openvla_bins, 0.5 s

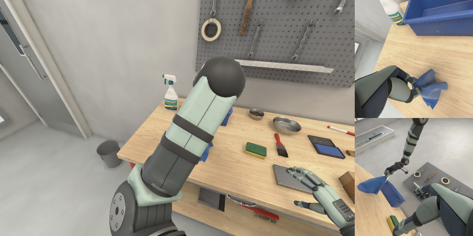R 358 212 416, -20 7 98, -18 -98 3, 81, tips 13 -10 103, 18 89 104, 3 90 105, -11 90 102. L 125 48 673, 36 89 28, 64 -1 -77, 0, tips 12 -33 103, 14 -46 104, 5 -37 52, -8 -36 47. Camera 584, 0 -80 -60

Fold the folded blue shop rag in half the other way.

128 128 128 128 128 128 255 128 128 128 128 128 128 128 128 128 128 128 128 124 132 168 123 147 135 0 128 128 128 128 128 128 128 128 128 128 128 128
